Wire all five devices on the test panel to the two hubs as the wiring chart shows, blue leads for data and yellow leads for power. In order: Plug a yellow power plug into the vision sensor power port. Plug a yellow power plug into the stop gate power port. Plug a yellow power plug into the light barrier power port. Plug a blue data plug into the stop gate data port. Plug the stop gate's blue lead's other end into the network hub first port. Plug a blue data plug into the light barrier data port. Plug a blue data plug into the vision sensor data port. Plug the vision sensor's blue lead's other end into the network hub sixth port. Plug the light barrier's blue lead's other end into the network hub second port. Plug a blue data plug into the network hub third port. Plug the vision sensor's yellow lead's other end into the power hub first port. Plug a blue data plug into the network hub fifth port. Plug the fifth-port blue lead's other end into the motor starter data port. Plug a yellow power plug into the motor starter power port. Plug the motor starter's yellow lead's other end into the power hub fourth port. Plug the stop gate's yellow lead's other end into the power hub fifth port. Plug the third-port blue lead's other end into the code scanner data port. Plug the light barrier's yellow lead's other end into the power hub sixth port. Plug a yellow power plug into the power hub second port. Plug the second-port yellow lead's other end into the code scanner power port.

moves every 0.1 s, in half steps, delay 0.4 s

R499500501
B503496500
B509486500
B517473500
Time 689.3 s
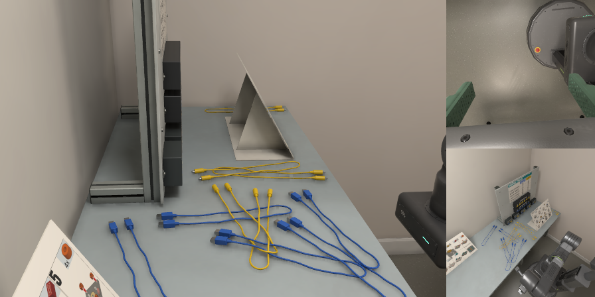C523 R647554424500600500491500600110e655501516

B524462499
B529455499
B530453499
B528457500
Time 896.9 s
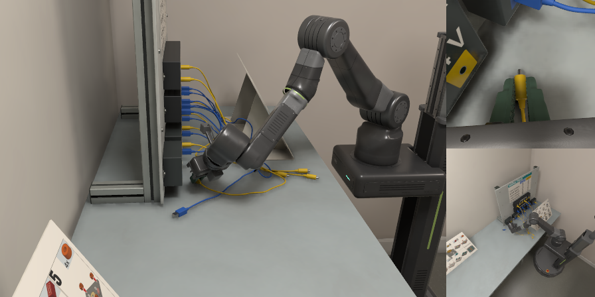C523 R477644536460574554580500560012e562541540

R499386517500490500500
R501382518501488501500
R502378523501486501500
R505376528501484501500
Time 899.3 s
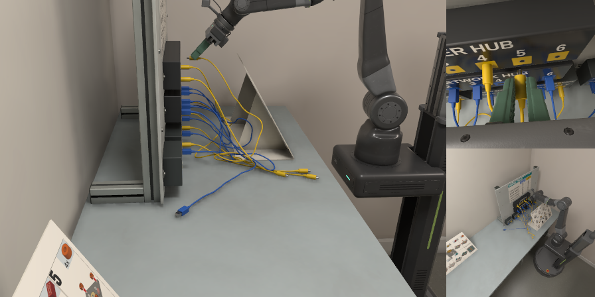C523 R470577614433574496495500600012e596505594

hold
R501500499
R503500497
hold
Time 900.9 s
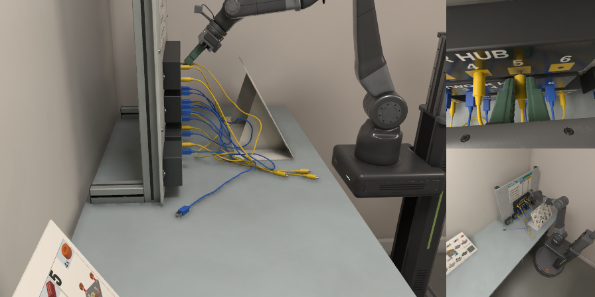C523 R466581615433574494491500600012e590507595

R493498498500500503500
R500498500500500500500
R501498499
R501498499
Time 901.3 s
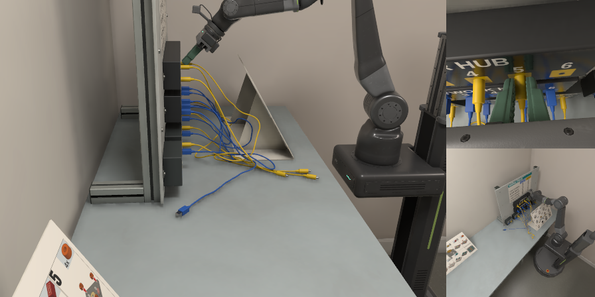C523 R464581615432574495492500600012e588508595

hold
hold
hold
R501498499500500500514
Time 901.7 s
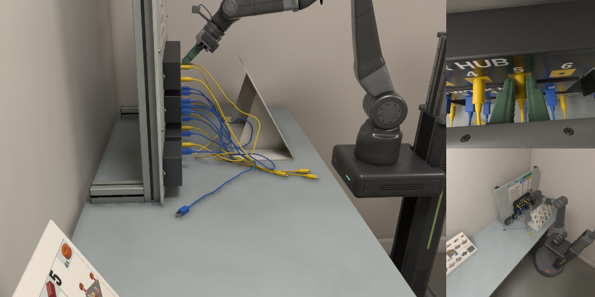C523 R464581615433574495492500600012e589508595

hold
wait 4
R504494499
R513476499
R520456495
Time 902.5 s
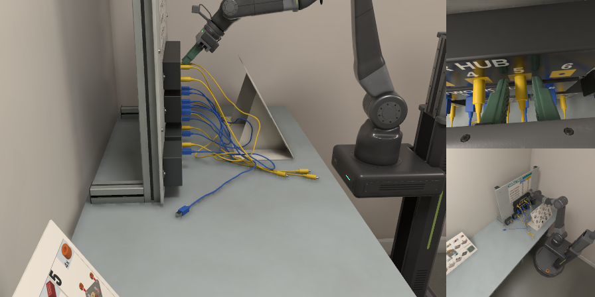C523 R464581614433574495492500600026e589508595

R529452478500496497500
R533460453502492493500
R535474421502488490500
R539482392502484484536
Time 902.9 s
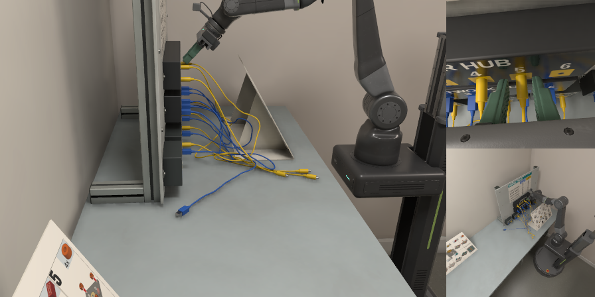C523 R466576614433574495492500600026e592507595

R541490380503482483500
R540496375503482483500
R537504375503480483500
R534508375503480483500
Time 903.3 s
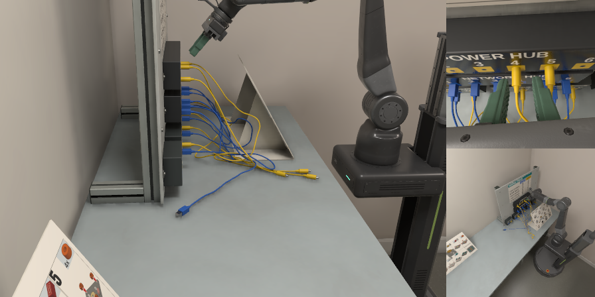C523 R473570598439579490483500599026e599504591

R532514377505480482500
R528522378505478482500
R524534379506478483500
R519540383506476483500
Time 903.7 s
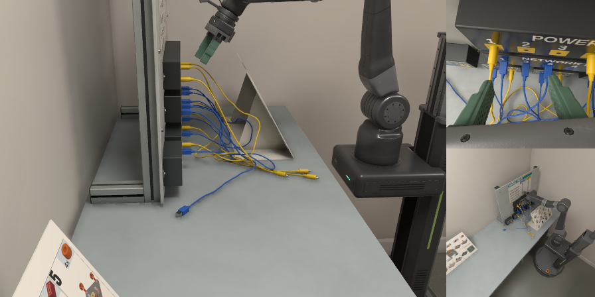C523 R481570571451586485470499595062e600504585

R515550387508476485500
R511558391508476485500
R506566396508476485500
R503570398510476485500
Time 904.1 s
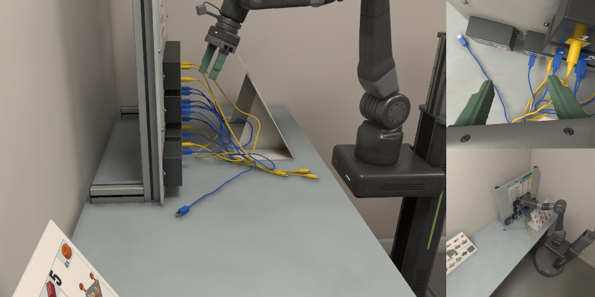C523 R486577545466592483455499589062e594507577

R500574404510476485500
R497578407509478486500
R493584413510478488500
R489588420513476488500
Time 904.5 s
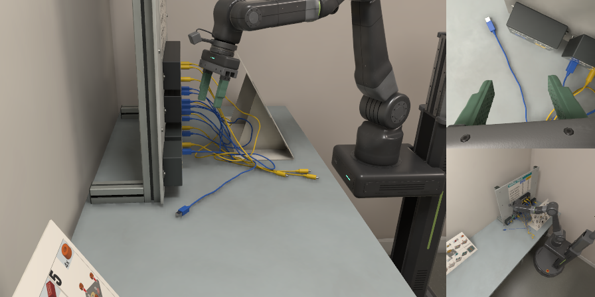C523 R487591522480597485439499580062e583514564

R480594434513476488500
R473602448512478489500
R470608465509484492500
R472608476507488493500
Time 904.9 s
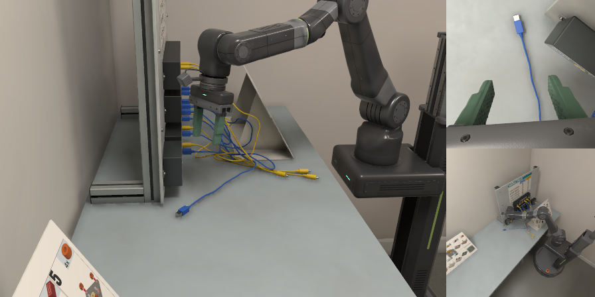C523 R485610503492599492426500568062e570529548

R482590487
R492564491
R499530499500500503500
hold
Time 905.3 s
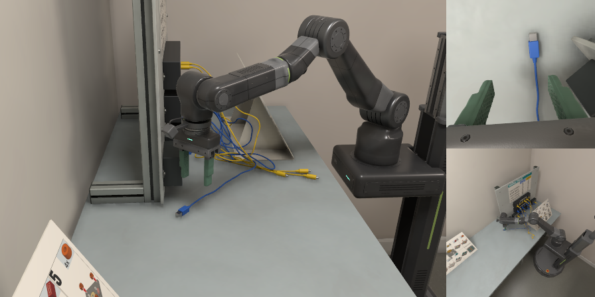C523 R479633494500600500418500558062e558549536

hold
R501496501
R500500500
R499516496
